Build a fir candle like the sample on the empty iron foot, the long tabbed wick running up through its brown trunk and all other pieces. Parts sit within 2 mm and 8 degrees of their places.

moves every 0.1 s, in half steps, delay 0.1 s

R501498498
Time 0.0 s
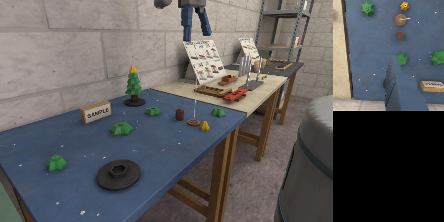C522 R519509435500600500420500439090e561404360

hold
R500496497
Re500510500
hold
Re501518498
R501496498e501520498
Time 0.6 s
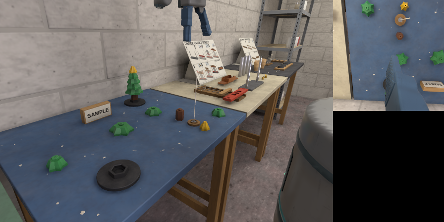C522 R519508435500600500420500439090e562405359

Re502524497
Re502524497
Re502528497
Re502532494
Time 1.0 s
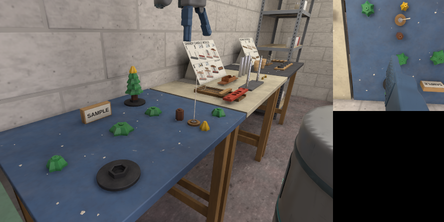C522 R519509435500600500420500439090e563410357

Re502534494
Re502536494
Re504538495
Re502540497
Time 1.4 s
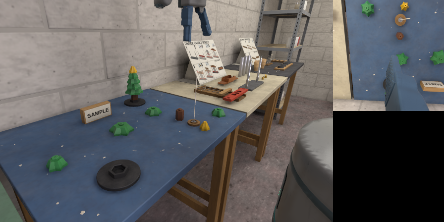C522 R519509435500600500420500439090e564417355

Re502540497
R501496498e502540497
Re501540498
Re501540498
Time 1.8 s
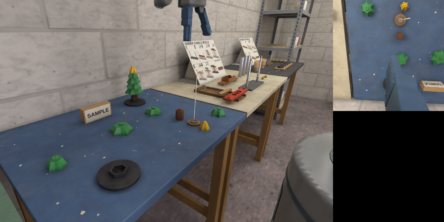C522 R519508435500600500420500439090e565424354

Re501540498
Re500542500
Re500542500
Re499542502
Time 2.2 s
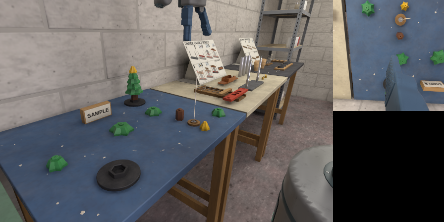C522 R519508435500600500420500439090e565432353

Re499542502
Re498544503
Re498544503
Re498544503
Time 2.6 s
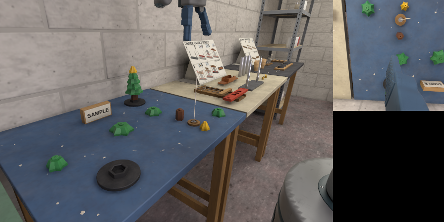C522 R519508435500600500420500439090e566441352

R500500497e496544505
Re496546505
Re495544506
Re495536506
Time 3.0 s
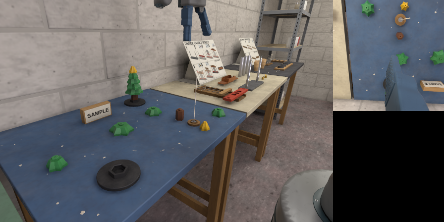C522 R519509435500600500420500439090e566449352

Re495528506
Re496522505
hold
R502500497e496514505
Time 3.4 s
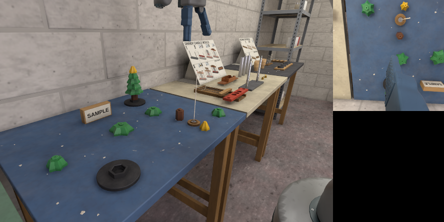C522 R519508435500600500420500439090e565453353

Re496512505
hold
hold
hold
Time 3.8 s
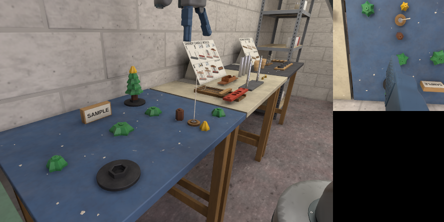C522 R519509435500600500420500439090e565454353

R508516471505502504470
R517538443510504507500
R525550422516504509500
R526558420519506511500
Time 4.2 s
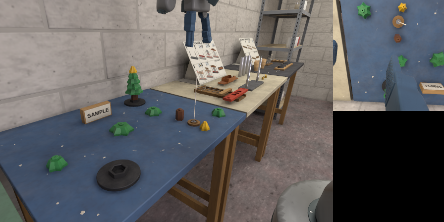C522 R523517424495600508419501441060e572447339

R527562418519506514500
R528560417519506514500
R529564420519508514500
R524568426518508513500
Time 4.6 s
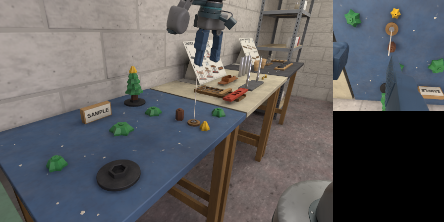C522 R528530409487597521416501446060e584441318

R517562443513506509500
R509550460510502507500
R504536478
R503526490502500501500
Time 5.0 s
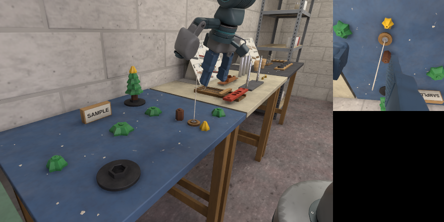C522 R530541400482594529415500448060e589441310

R501514496
hold
hold
hold
hold
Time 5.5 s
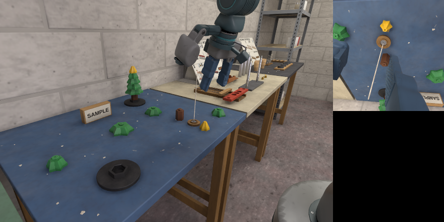C522 R530543400482594529415500448060e589441310

hold
hold
R501496498
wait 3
R491528516508500503474
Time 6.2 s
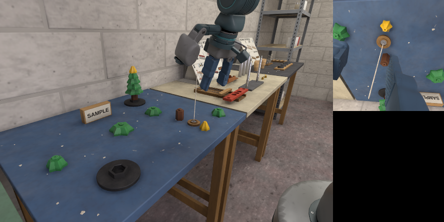C522 R530543400482594530415500448060e589441310

R482558534514500508500
R475574548519500511500
R473570554521500513500
R480556547516500509500
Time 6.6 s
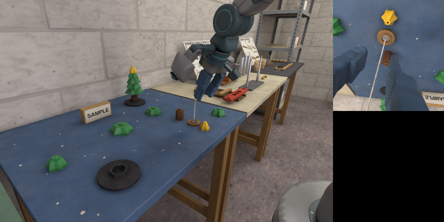C522 R525556409476589540415500448034e582442320

R490538537508500506500
R500518524
R505508516
R506502509
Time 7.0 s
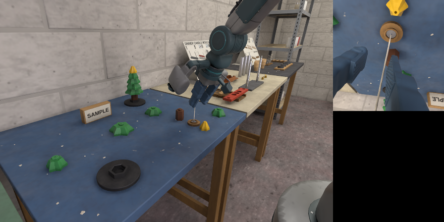C522 R524562415474587542415500448034e578443327

R504500505
hold
R503498500
R501498498500500500466
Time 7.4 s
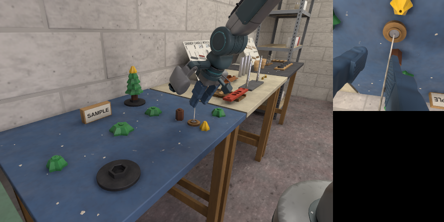C522 R524563416474587543415500448034e578443328

R501498498
R503498500
hold
hold
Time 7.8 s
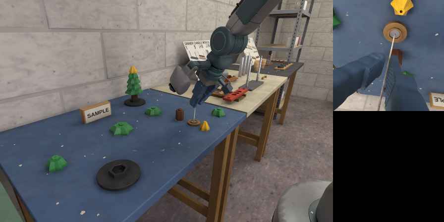C522 R524563416474587542415500448001e578443328

hold
hold
hold
R500498497500500500534
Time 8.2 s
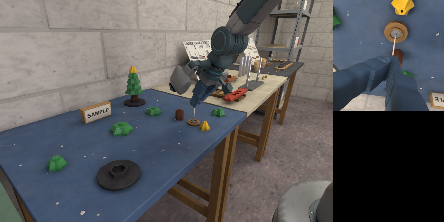C522 R525562417474587543415500448000e578443328

hold
hold
hold
hold
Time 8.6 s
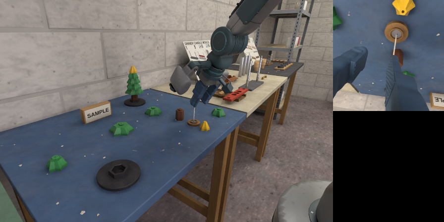C522 R525562417474587543415501448034e578443328

hold
R498496489
R499494477
R503478458496500499500
R511456437488500496500
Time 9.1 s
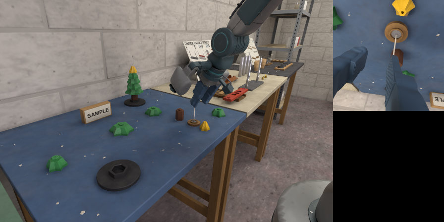C522 R525561416474586545415502448034e580443325

R519436423479500492500
R516428445478500489500
R511438461480500490500
R507450473486500492500
